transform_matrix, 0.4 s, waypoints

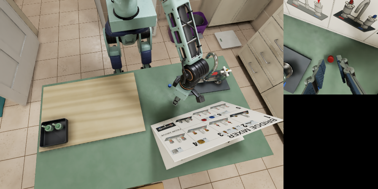R 570 170 929, 0 1 -100, 67 -74 0, 32. Base. Camera 804 -71 1639, -39 8 -92, 20 98 1
matrix: 0.744 0.668 0.003 0.570 0.668 -0.744 0.009 0.170 0.009 -0.005 -1.000 0.929; gripper: 0.032
base: 0.000 0.000 0.000

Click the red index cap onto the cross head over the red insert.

matrix: 0.744 0.668 0.004 0.569 0.668 -0.744 -0.003 0.171 0.001 0.005 -1.000 0.904
